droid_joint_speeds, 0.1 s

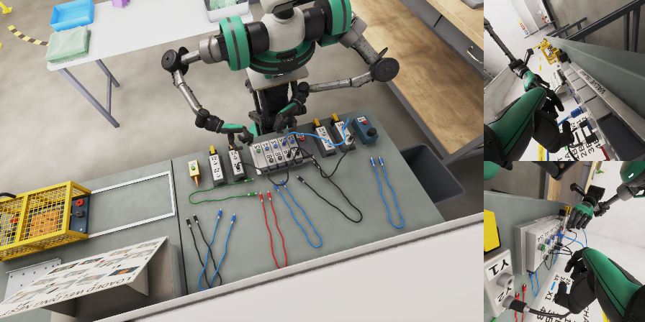R joints -52 54 39 132 -58 43 37, 371 -263 141, 86 23 -46, -26 97 0, 11, tips 18 29 106, 17 65 107, 7 43 74, -10 40 66, -21 39 59. L joints 64 38 -115 134 -42 -57 12, 328 -67 100, 96 -18 -23, 19 98 3, 11, tips 18 -28 106, 18 -66 108, 7 -43 74, -10 -40 66, -22 -39 59. Torso joints 284. Base. Camera 863 -331 992, -46 4 -89, 25 96 -9

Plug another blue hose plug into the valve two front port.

[0.00, 0.00, 0.00, -0.01, 0.01, 0.01, -0.01, 0.89, 0.000, 0.000, 0.000, 0.000, 0.000, 0.000, 0.000, 0.000, 0.000, 0.000, 0.000, 0.000, 0.000, 0.000, 0.000, 0.07, 0.76, -0.11, 0.24, -0.46, 0.52, 0.36, 0.88, 0.000, 0.000, 0.000, 0.000, 0.000, 0.000, 0.000, 0.000, 0.000, 0.000, 0.000, 0.000, 0.000, 0.000, 0.000, 0.000, 0.000, 0.000, 0.00]
